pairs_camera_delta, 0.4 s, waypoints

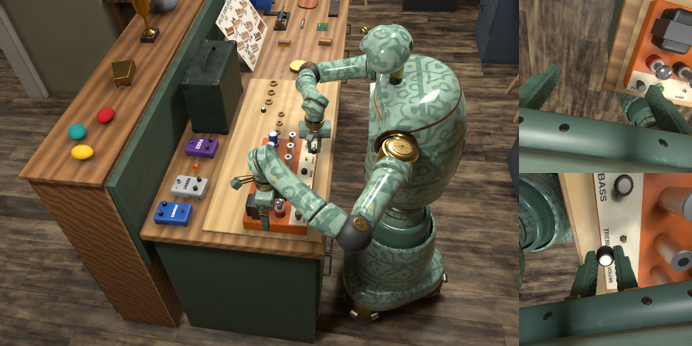R 200 -88 1641, 7 68 73, -100 2 8, 21. L 30 111 1313, 8 68 73, 18 -73 66, 110. Base. Camera 2079, -8 -68 -73

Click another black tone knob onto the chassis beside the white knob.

R: position x=-25 y=+12 z=+17 rotation rx=-0.2 ry=+0.4 rz=-0.3 grip=-12 | L: position x=+0 y=+0 z=+0
